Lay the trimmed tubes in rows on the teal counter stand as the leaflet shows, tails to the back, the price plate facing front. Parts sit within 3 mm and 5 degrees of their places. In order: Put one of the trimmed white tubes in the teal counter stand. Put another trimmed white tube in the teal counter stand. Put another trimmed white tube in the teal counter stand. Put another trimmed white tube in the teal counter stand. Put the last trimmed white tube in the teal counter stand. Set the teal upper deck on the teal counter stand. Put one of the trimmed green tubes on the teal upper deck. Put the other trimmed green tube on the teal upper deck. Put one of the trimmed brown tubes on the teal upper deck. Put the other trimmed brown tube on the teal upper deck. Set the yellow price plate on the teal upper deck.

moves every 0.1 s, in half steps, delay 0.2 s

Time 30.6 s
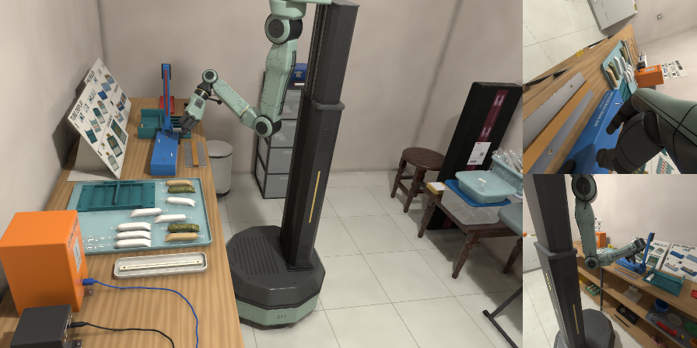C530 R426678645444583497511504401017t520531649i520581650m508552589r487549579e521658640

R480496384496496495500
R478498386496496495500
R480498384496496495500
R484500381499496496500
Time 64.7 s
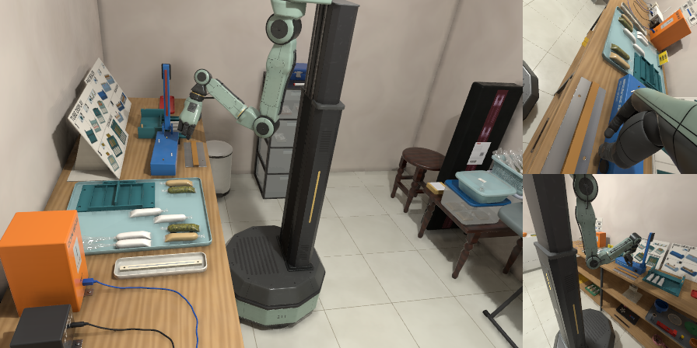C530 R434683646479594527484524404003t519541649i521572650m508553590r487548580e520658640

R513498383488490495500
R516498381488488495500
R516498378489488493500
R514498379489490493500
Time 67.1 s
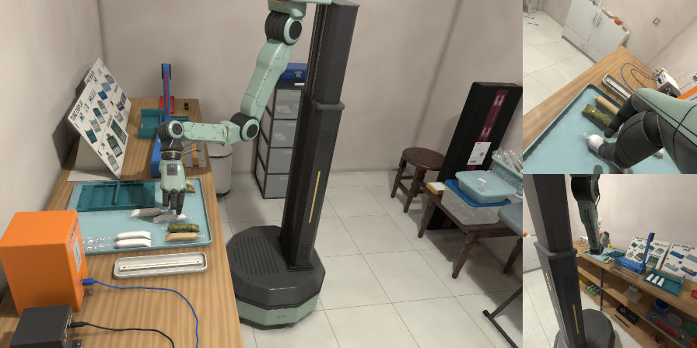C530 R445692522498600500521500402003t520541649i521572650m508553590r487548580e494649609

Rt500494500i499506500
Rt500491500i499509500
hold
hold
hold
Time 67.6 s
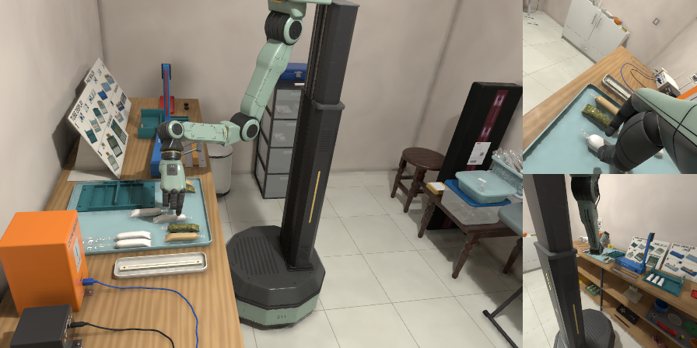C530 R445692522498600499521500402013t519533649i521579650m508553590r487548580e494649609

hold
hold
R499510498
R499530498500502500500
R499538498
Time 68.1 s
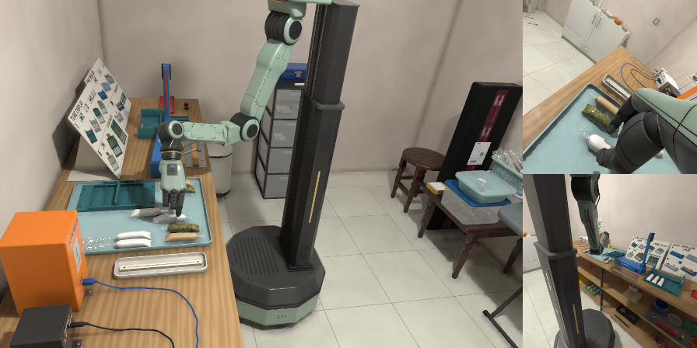C530 R444692522498600499521500402017t519531649i520581650m508553590r487548580e494649609

R500536500500502500500
R500524500
R500510500
hold
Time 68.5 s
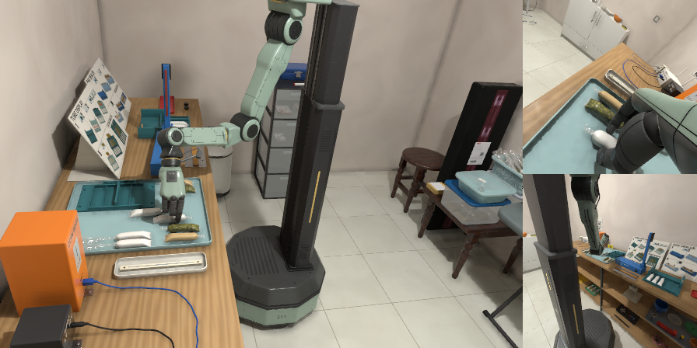C530 R444700521498600500519500402017t519531649i520581650m508553590r487548580e495650610

hold
Rt500506500i500496500
Rt500508500i500495500
R501502502i501494500
R503502500t500507499i501494500
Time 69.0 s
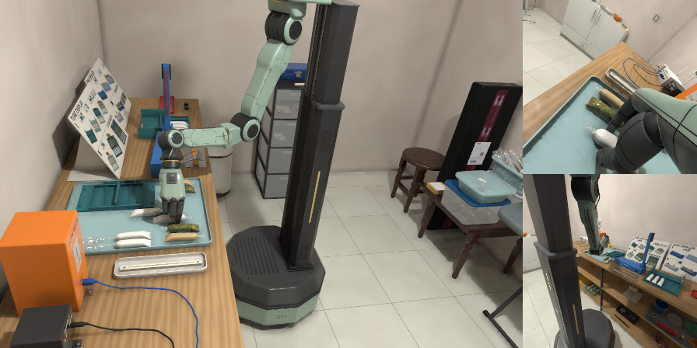C530 R444700521498600500519500402012t520534649i520578650m508552589r487548580e495650610

R503502500i500495499
R504502502t501513496i501488496m500500497r500501497
R504500502t502520493i503482493m500499496r500500496
Rt502522493i503480493m500500496
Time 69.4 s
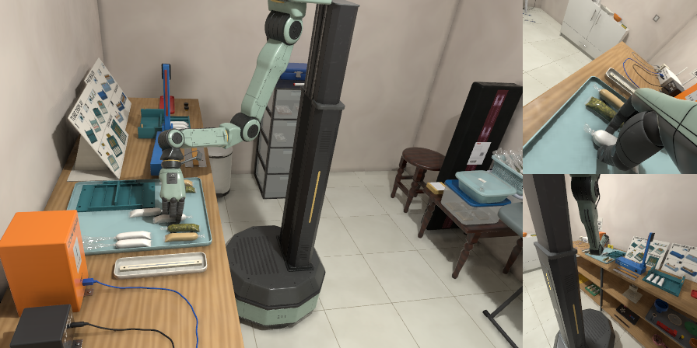C530 R445700521498600499519500402008t519537649i521576650m508553589r487549579e495650610

R500496500t502521493m500500496r500500497
R500488500m500500496r500500497
R500478500m500500496r500500497
R500470500m500500496r500501497
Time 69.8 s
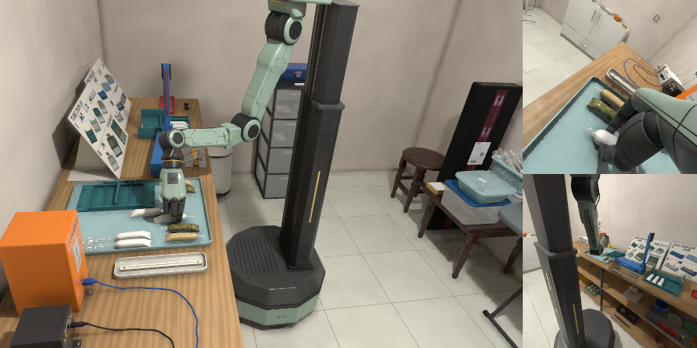C530 R445699521498600500519500402007t519538649i521575650m508553584r487549575e496650610

R500468500m500500496r500501497
R502470499
R500478497m500501497r500501497
hold
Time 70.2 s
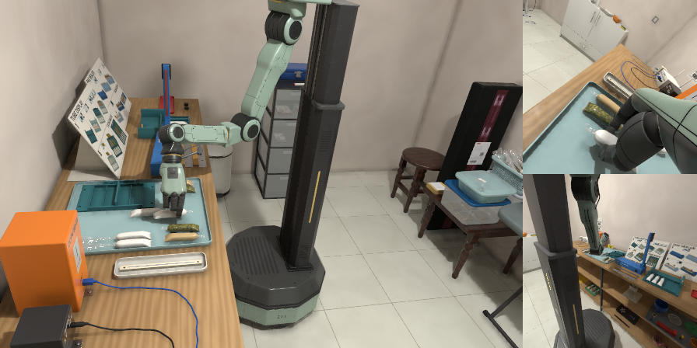C530 R445693521498600499519500402007t519538649i521575650m508553579r487549571e495649610

R500498500
Rt503520494m500501499r500501498
hold
R500494500
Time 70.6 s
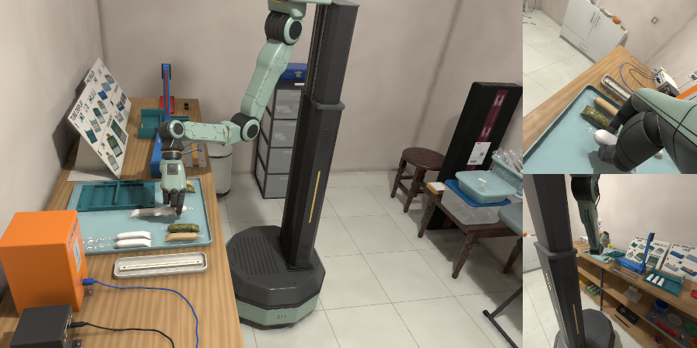C530 R445691521498600500519500402008t519538649i521575650m508554576r487551568e495649609

R500482500e499482498
R500466500e499464498
R500456500e499456498
R500456500e499458498
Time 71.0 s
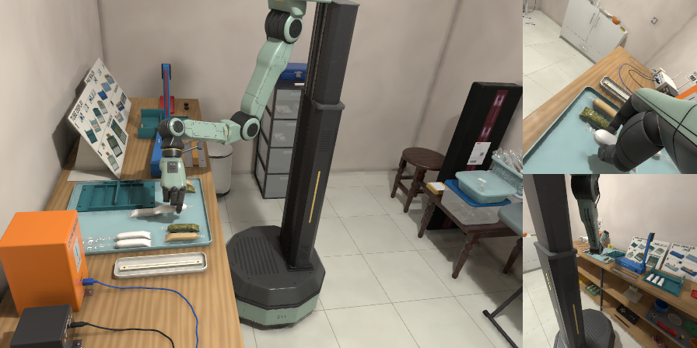C530 R445687521498600500519500402008t520538649i521575650m508554576r487551567e495645609

R500462500e500460500
R500474500e500470500
hold
hold
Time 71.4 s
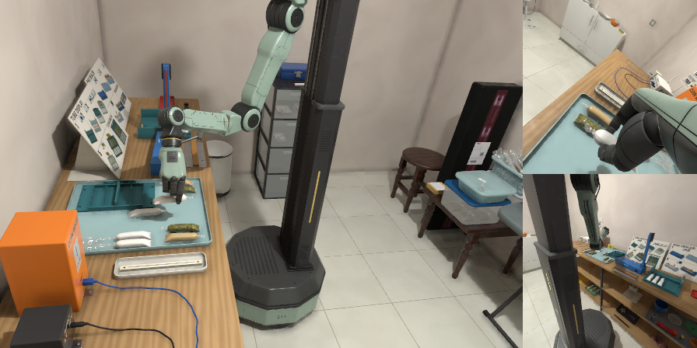C530 R445679521498600500519500402008t520538649i521575650m508554576r487551567e495637609

hold
hold
R499486514500506500500
R497474534502514499500
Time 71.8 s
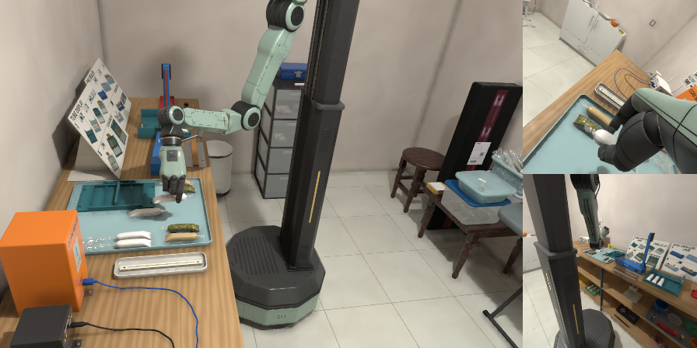C530 R445679521498600500519500402008t520538649i521575650m508554576r487551567e495637609

R495476566502524496500
R494484593501534494500
R491492606501538494500
R489496605501540494500
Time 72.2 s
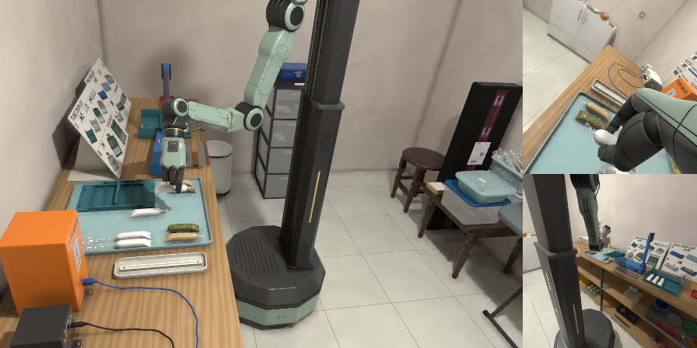C530 R444674535500600500501500400008t520538649i521575650m508554576r487551567e500641618

R489496605501542494500
R490494610501542494500
R491496614501540494500
R489502618501542494500
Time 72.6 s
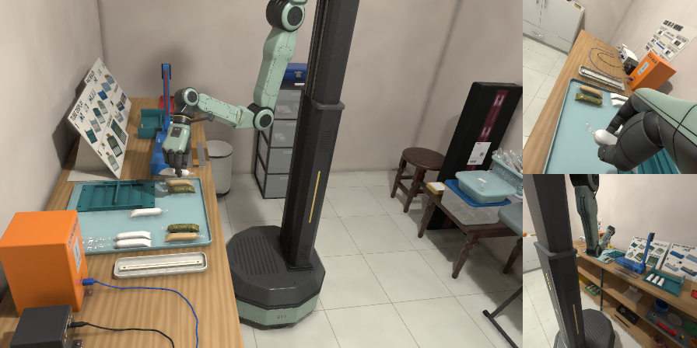C530 R442672558504600498470499405008t520538649i521575650m508554576r487551567e512645631

R489502615501542494500
R492498610501540494500
R492498610501540494500
R491500611501542494500
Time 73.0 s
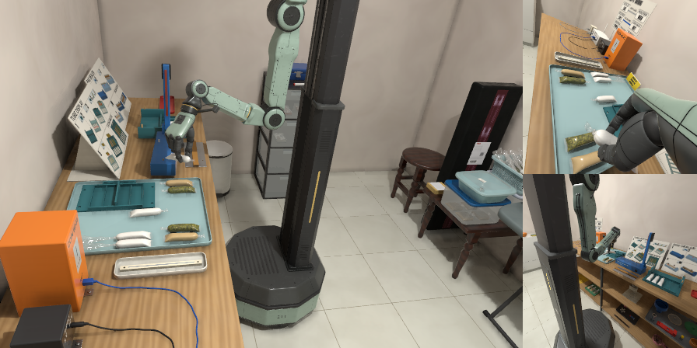C530 R439672584508600494442500419008t520538649i521575650m508554576r487551567e525646639

R489504613499542496500
R488508611499542496500
R488512608499542496500
R488516608497542497500
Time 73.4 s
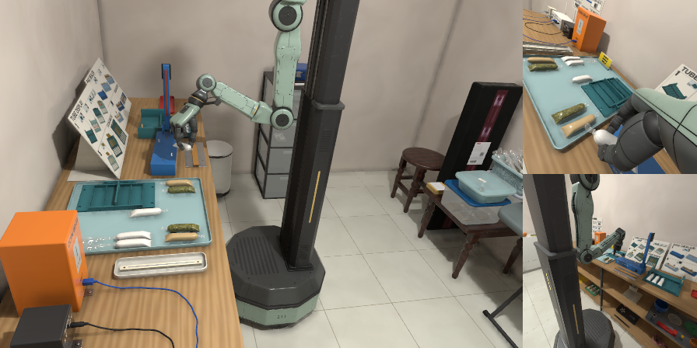C530 R437672608509599488419500442008t520538649i521575650m508554576r487551567e534645639

R490514610496542498500
R491512611496542498500
R492514613497544500500
R492516613497544500500
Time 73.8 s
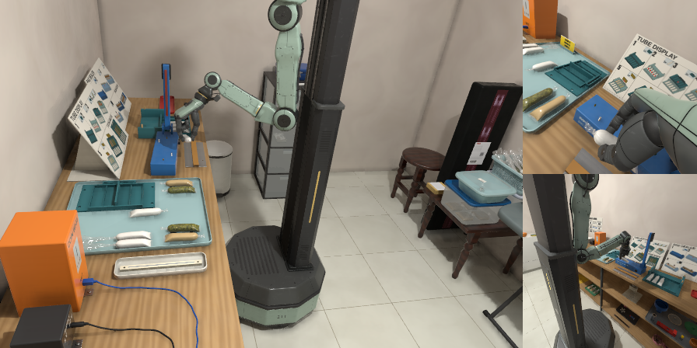C530 R434675635505598480403500475008t520538649i521575650m508554576r487551567e538645635

R491512609497544500500
R489508605498544501500
R484510604498544501500
R479512603498546501500
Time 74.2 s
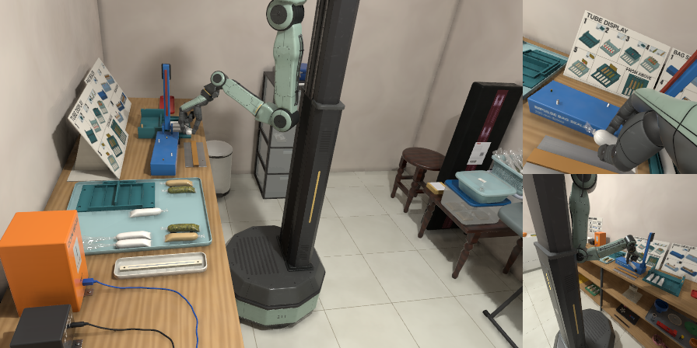C530 R432677656498597476400499504008t520538649i521575650m508554576r487551567e536645632

R474512604500546500500
R471510607500544500500
R469508606500544500500
R466510603499546498500
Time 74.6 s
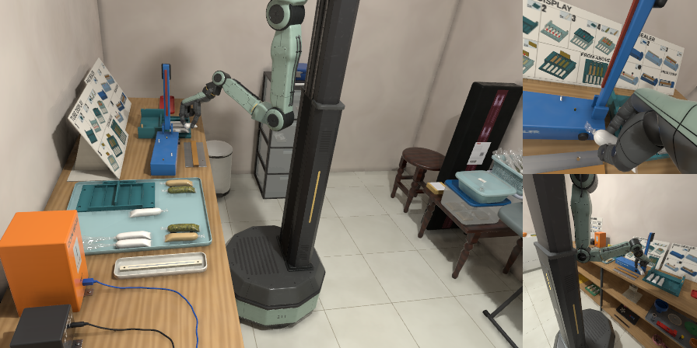C530 R427679679489596475407499537008t520538649i521575650m508554576r487551567e529646635

R461510600500546500500
R457510598500548500500
R452510596502550499500
R447508593503550497500
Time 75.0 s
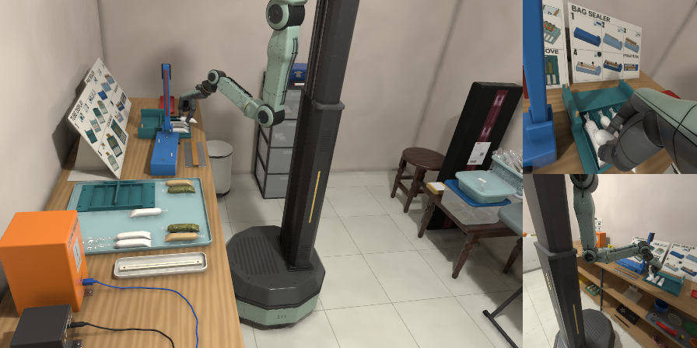C530 R418682702482596478426501567008t520538649i521575650m508554576r487551567e519646643

R444508583505554496500
R445512571505556493500
R448518556506552492500
R453522544506544492500
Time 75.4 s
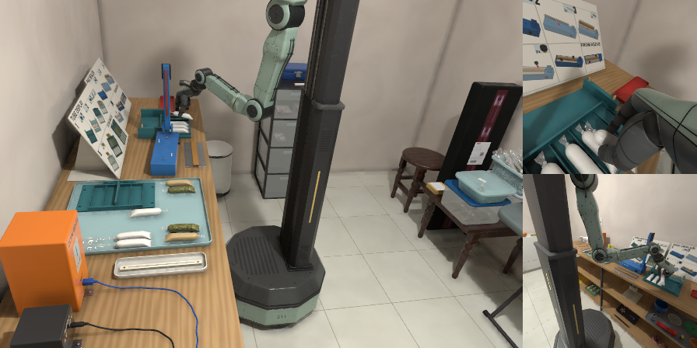C530 R406684721478597487458503591008t520538649i521575650m508554576r487551567e505643653

R468524527505528493500
R482524512505514496500
R493516504
R500504500500502500500
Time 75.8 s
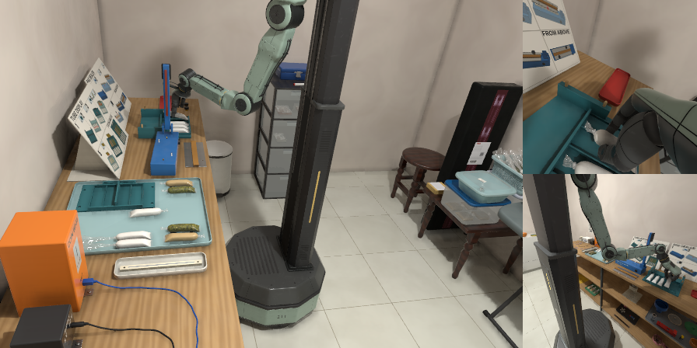C530 R399690728480598494480502598008t520538649i521575650m508554576r487551567e495640657

R500498500
hold
hold
hold
R499506496502500496500
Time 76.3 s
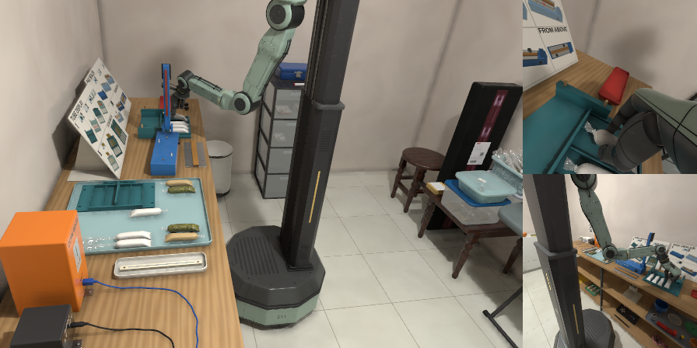C530 R399690728480598495481502598008t520538649i521575650m508554576r487551567e494640657

R498512494
R496514495501500494500
R496510498
R498504501500502497500
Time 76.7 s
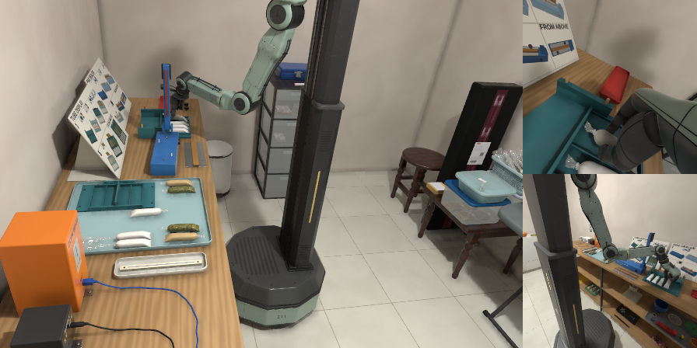C530 R399692727484599495481502598008t520538649i521575650m508554576r487551567e493639657

hold
hold
hold
R504500499
R509500498
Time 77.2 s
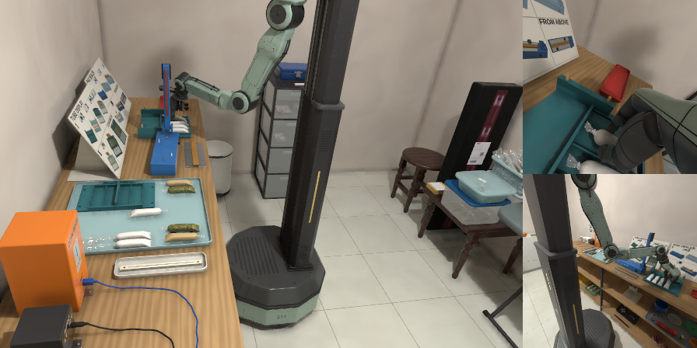C530 R399693727485599495482502598008t520538649i521575650m508554576r487551567e492639657

hold
hold
hold
hold
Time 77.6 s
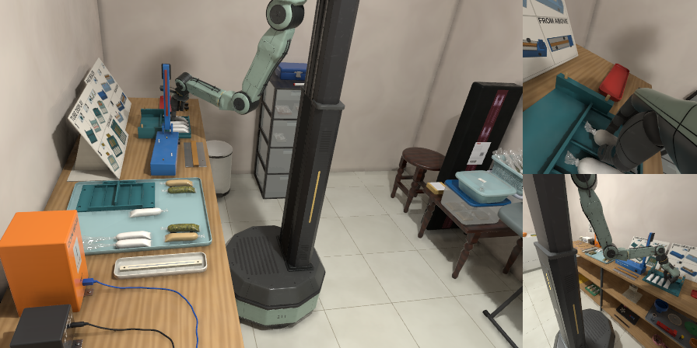C530 R400693727485599495482502598008t520538649i521575650m508554576r487551567e493639657

R498498501
R498498501
hold
hold
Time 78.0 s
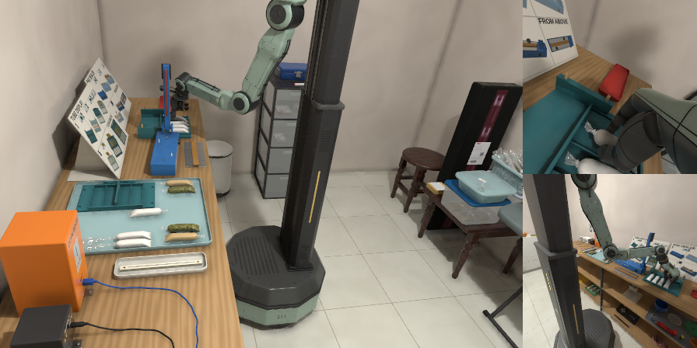C530 R400693727485599495482502598008t520538649i521575650m508554576r487551567e493639657

Rt502510497i502490497
Rt500501500i500499500
Rt500499500i500501500
hold
Rt500500499i500501500
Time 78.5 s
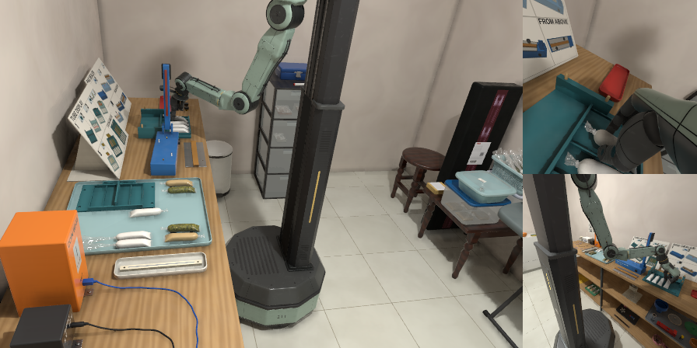C530 R400693727485599495482502598011t520536649i521577650m508554576r487551567e493639657

Rt500499500
Rt500496500i499504500
hold
Rt500497500i500502500m500500502r500499503
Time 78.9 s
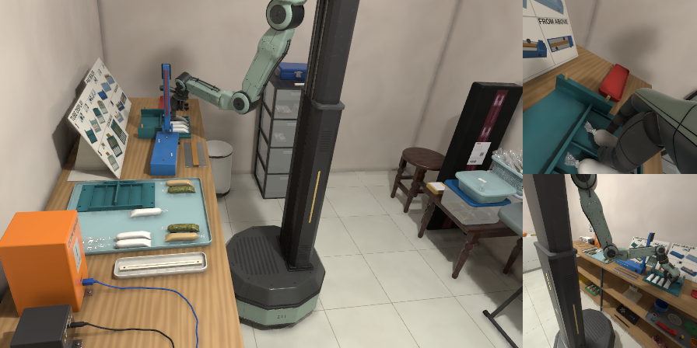C530 R400693727485599495482502598013t520534649i520579650m508554576r487551567e493639657

Rm500499507r500499506
Ri500499500r500499508
Rr500499507
Rm500498505r500499506
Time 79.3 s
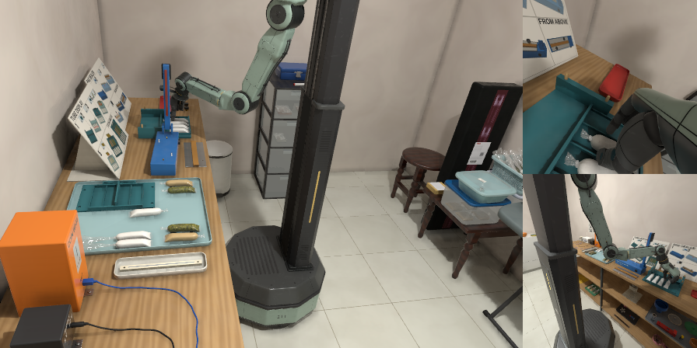C530 R400693727485599495482502598017t519532649i520581650m508553582r487550573e493639657

Rm500498505r500499504
Rm499500506
R500496500m499500503
R500482500m500501502e500482500
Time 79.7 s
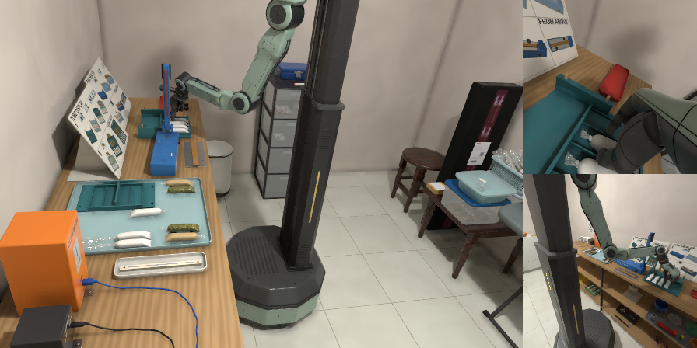C530 R400693727485599495482502598015t519532649i520581650m508551587r487549579e493639657

R498466501e500464500
R498456501e500458500
R502456499e500460500
R502460499e502460499
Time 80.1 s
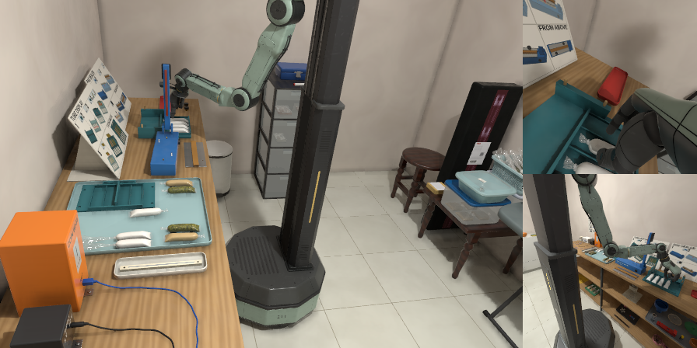C530 R399686728485599496482502598016t519532649i520581650m508552589r487549579e493633657

R500474500e500466500
hold
hold
hold
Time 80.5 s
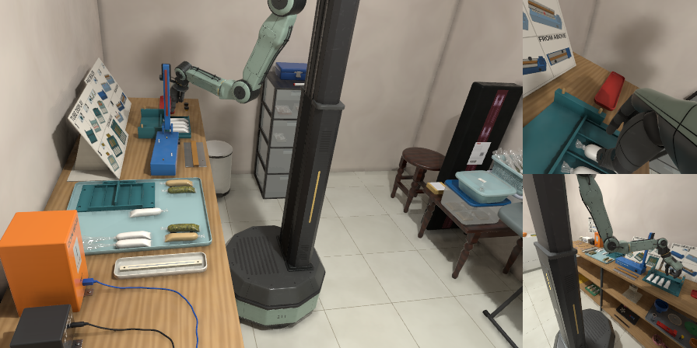C530 R399680727485599496482502598016t519532649i520581650m508552589r487549579e493626657

hold
R508484494498492504500t500501500i500499500
R519472485495480507500
R534476469490464510500
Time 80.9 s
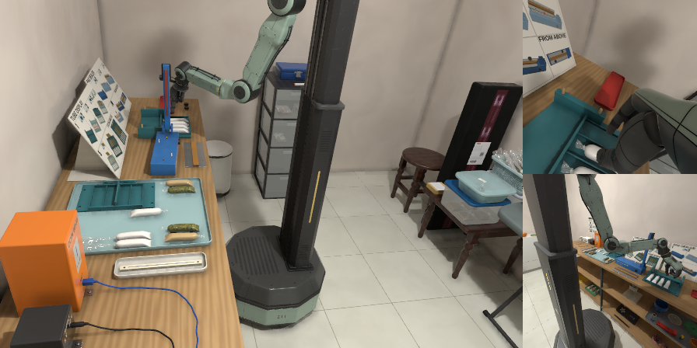C530 R400679727484599495480502598016t519532649i520580650m508552589r487549579e495627657

R548486455489452515500t500501500
R553492438489446515500
R548496424492446512500
R545502413499448508500
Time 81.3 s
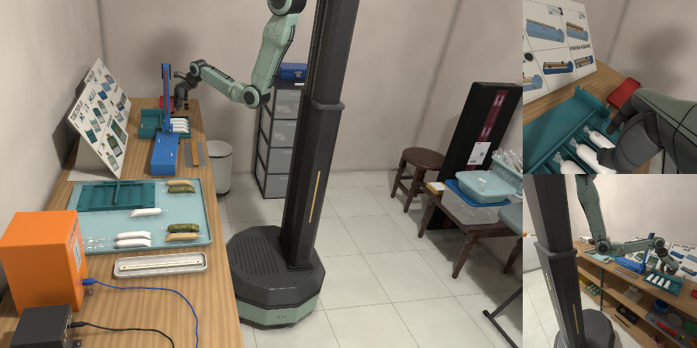C530 R409675716479596481448505585014t520533649i520580650m508552589r487549579e509631651

R543504410504452507500
R542504406504454507500
R542506400505454509500
R539504400505454509500
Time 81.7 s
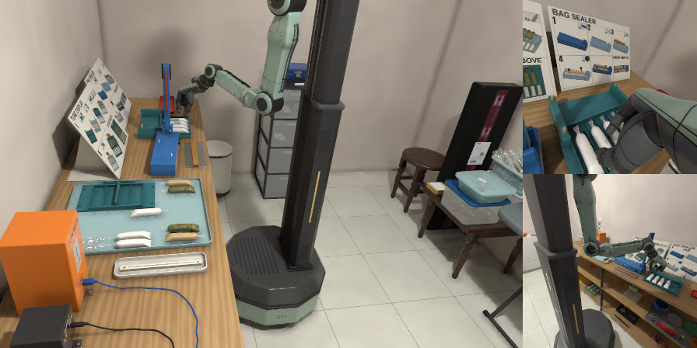C530 R419675696482595476420500560014t520533649i520580650m508552589r487549579e522633641

R537500400505456506500
R530498398504454505500
R521500397501454504500
R516502396503452503500
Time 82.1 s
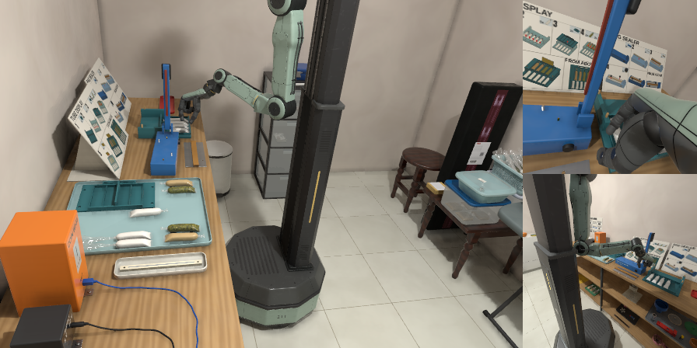C530 R427675674485596476405492529014t520533649i520580650m508552589r487549579e534633631

R511506395503452503500
R506504394501452502500
R501500395503452500500
R497498396504454499500
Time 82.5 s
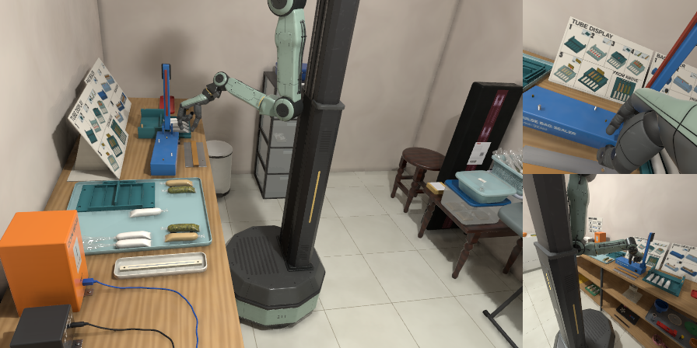C530 R430676650492596475401490493014t520533649i520580650m508552589r487549579e539632630

R496498394504454499500
R495498393506454501500
R495498390506456501500
R494502389504456502500
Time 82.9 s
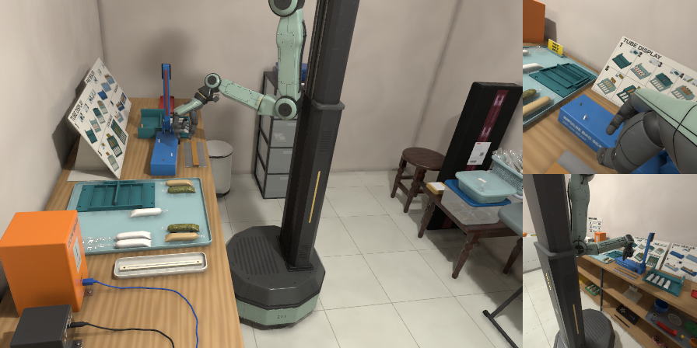C530 R430675627500598479409492459014t520533649i520580650m508552589r487549579e538633635

R493504391504456502500
R492508393504456502500
R489508390504458502500
R488508388505458503500
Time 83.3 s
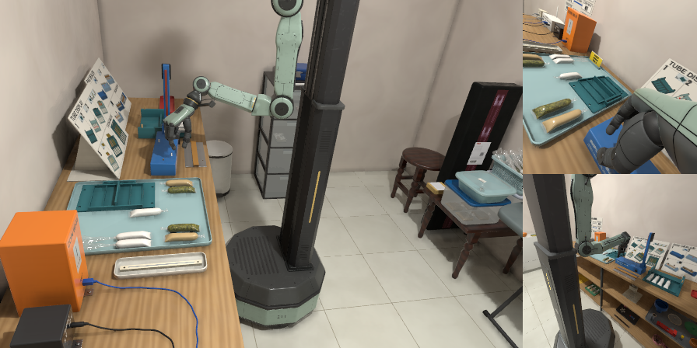C530 R429676604505599486428494431014t520533649i520580650m508552589r487549579e529633639

R488506388504456505500
R494504389503456503500
R498502390503458503500
R498506390502458506500
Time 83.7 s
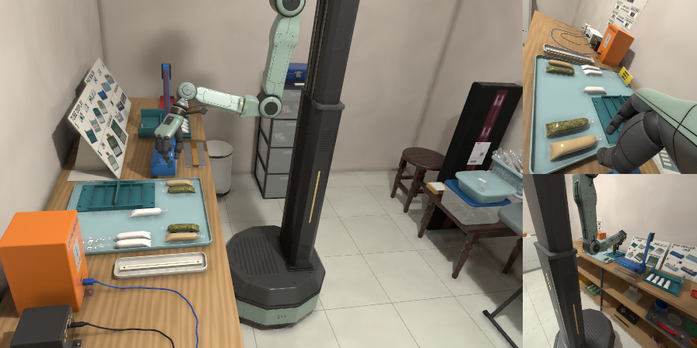C530 R427678579506600493455496411014t520533649i520580650m508552589r487549579e514633636

R495512390502458506500
R495516393502458506500
R496516394502458506500
R494518396501460504500
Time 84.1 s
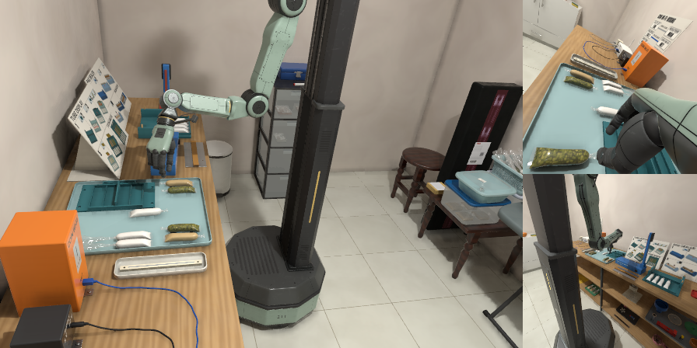C530 R426680556504600498486498401014t520533649i520580650m508552589r487549579e499629626

R491518395499462506500
R492522405499466506500
R493526423499470506500
R494530448498480504500
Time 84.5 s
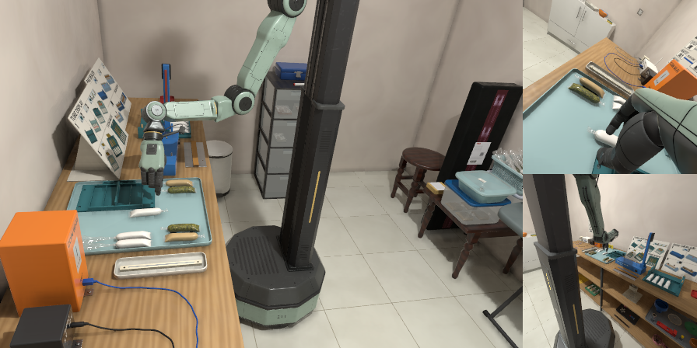C530 R424685534500600500516500401014t520533649i520580650m508552589r487549579e484621611

R495530475500490503500
R498522494
hold
hold
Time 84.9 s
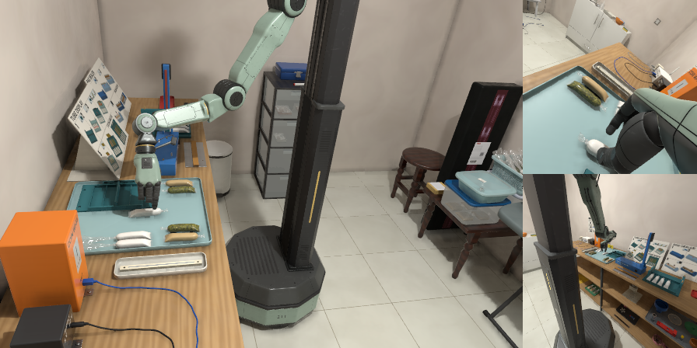C530 R423691527498600500526501403014t520533649i520580650m508552589r487549579e478616604

hold
R493512498
R486524496500498500500
R485530497500496500500
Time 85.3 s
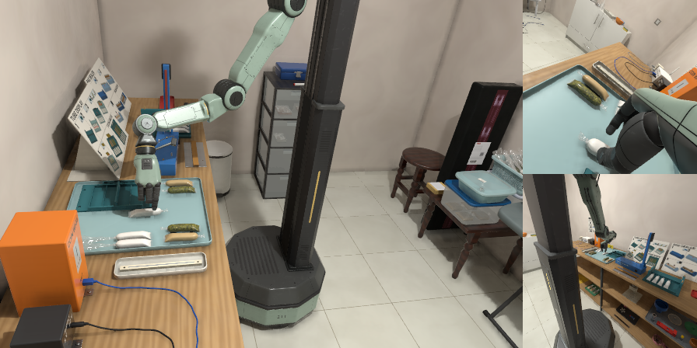C530 R422693527498600500526501403014t520533649i520580650m508552589r487549579e478615604

R490532498
R497528500500498500500
R500518500
R498508501
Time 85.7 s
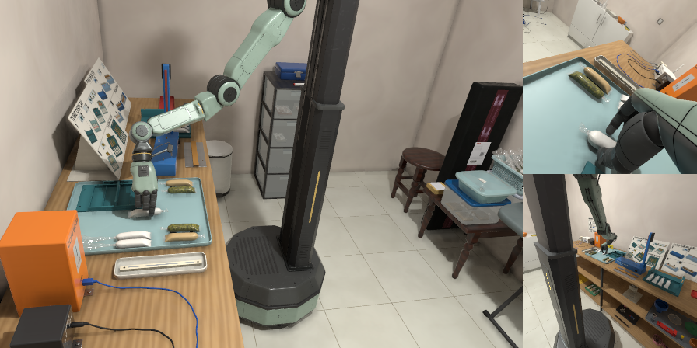C530 R420699526499600500528501404014t520533649i520580650m508552589r487549579e472610601

hold
hold
Ri500499500
Rt500502500i500497500
R501502502500500500500t500505500i501494500
